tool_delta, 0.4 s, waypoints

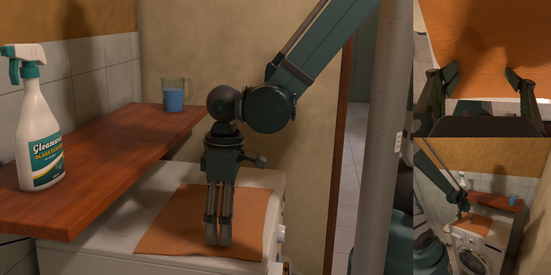R 38 500 908, 0 100 0, 21 0 98, 124. Camera 1371, 0 29 96, 100 1 0

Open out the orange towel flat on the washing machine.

R501466506499500505499
